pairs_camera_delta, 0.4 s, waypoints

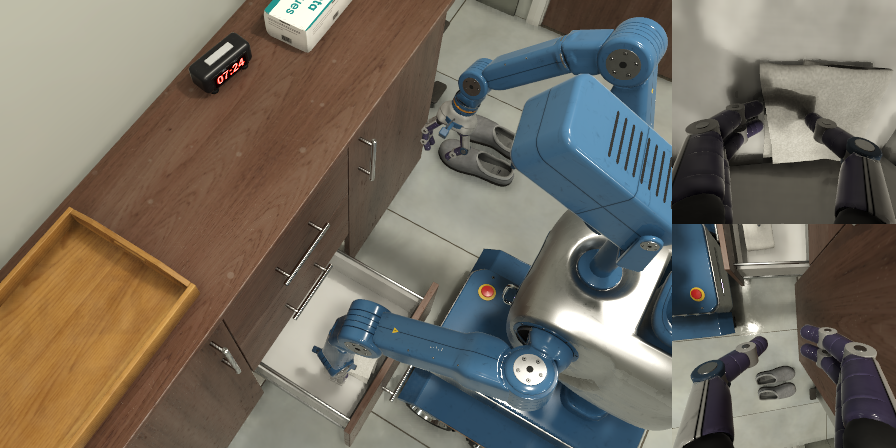R 251 -182 1579, -23 54 81, -82 -55 13, 36, tips 0 -27 145, 12 26 147, -12 26 146. L 30 392 1840, 13 26 96, 44 -88 18, 46, tips 0 32 145, 12 -30 146, -12 -31 147. Camera 1955, -2 -44 -90

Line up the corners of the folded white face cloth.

R: position x=+0 y=+0 z=+0 grip=+1 thumb thumb_x=+0 thumb_y=+0 thumb_z=+0 index index_x=+0 index_y=+1 index_z=+0 middle middle_x=+0 middle_y=+1 middle_z=+0 | L: position x=+0 y=+2 z=+4 rotation rx=+0.5 ry=-0.2 rz=+0.1 grip=+1 thumb thumb_x=+0 thumb_y=+0 thumb_z=+0 index index_x=+0 index_y=+0 index_z=+0 middle middle_x=+0 middle_y=+0 middle_z=+0
